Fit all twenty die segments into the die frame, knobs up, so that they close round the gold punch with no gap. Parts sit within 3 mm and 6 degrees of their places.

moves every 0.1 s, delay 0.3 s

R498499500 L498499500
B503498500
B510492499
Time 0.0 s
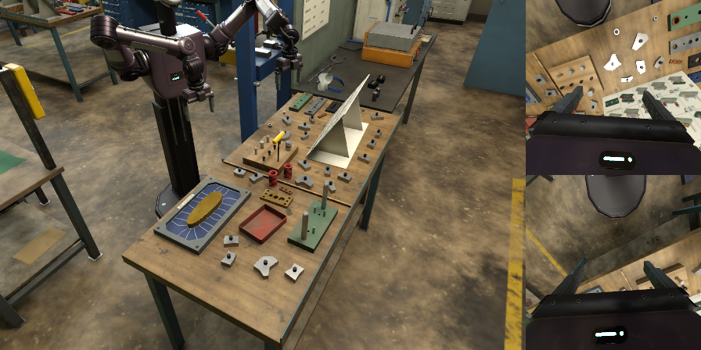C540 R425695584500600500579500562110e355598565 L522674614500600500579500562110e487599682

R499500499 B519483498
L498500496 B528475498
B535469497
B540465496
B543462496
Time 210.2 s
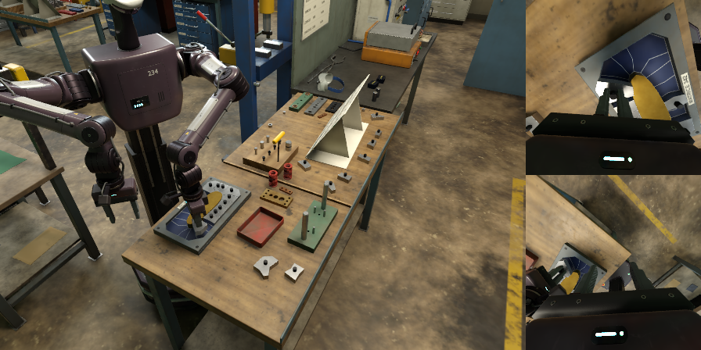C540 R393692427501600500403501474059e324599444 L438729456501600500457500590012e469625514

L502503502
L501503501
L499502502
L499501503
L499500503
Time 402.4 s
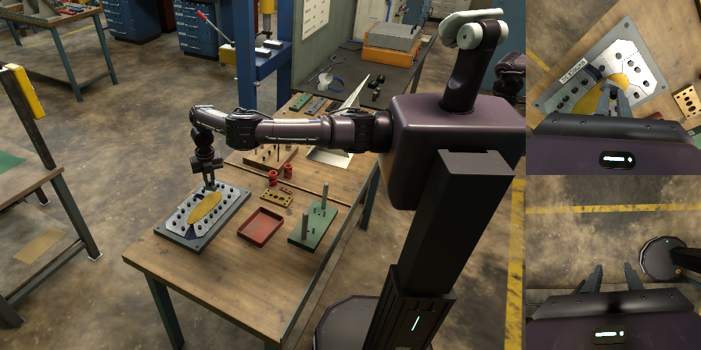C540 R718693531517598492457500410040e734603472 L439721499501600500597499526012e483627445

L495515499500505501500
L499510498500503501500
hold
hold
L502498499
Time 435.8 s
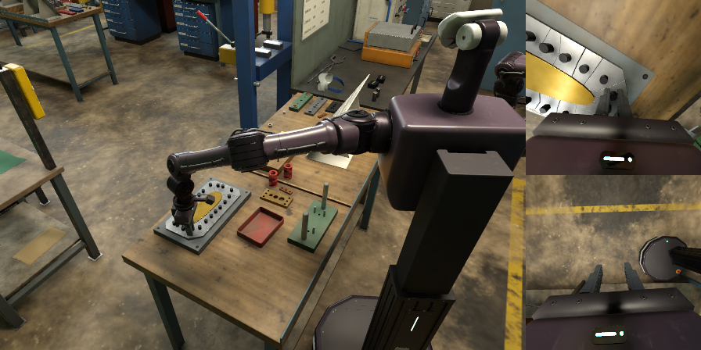C540 R718693530517598492457500410040e733603471 L431736452500600500492500400012e487628422

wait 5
L502500499500500500515
L502500499500500500507
hold
hold
hold
hold
L500497498
L501489498
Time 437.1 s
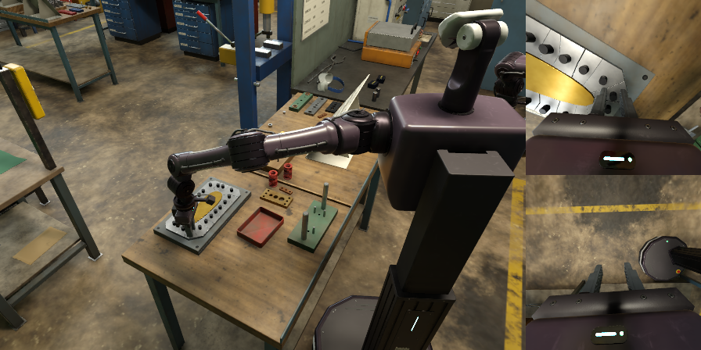C540 R718693530517598492457500410040e733603471 L431736453500600500492500400019e487628422

L501478498e503495492
L501465499
L504458502501502500516
L510458507501505502500
L518462513502508504540
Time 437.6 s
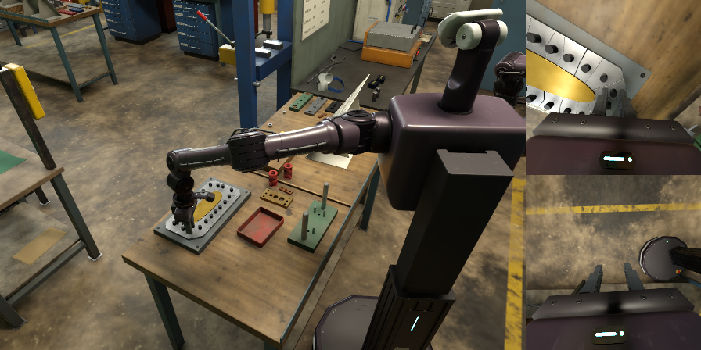C540 R718693530517598492457500410040e733602472 L431729452500600500492500400019e489625418

L525467517503510505540e514480479
L529470519503512506540
L531472519502512507540
L532472519502512506540
L533471520502512506528
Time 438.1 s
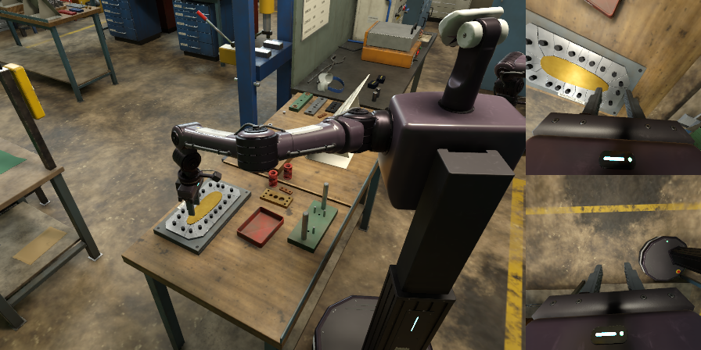C540 R718693530517598492457500410040e733602472 L439708459494600504478502402055e496615407

L531473519502511506500
L525478515502509505500e510487494
L519483511501507504500e509483499
L513489507500505503500
L507493505501503501500
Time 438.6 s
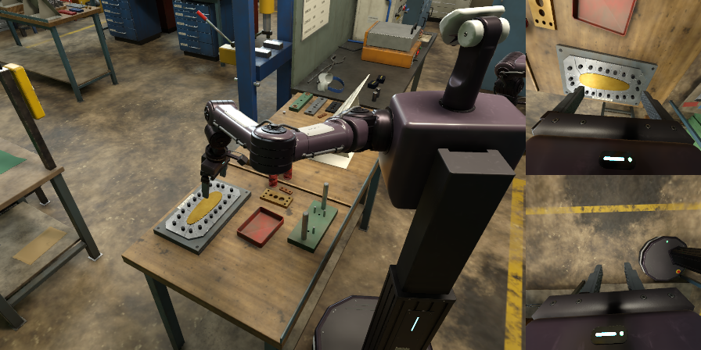C540 R718693530517598492457500410040e733602472 L456693470482598510457501410104e503610400

L502496502
hold
L500500499500500500500
hold
hold
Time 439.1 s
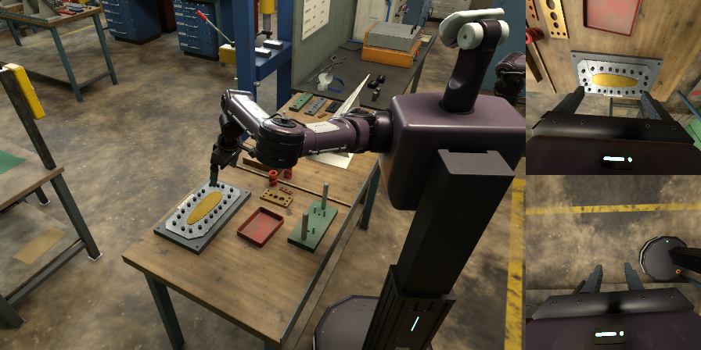C540 R718693530517598492457500410040e733603472 L461689474479597512451500413104e505607400

hold
hold
hold
hold
hold
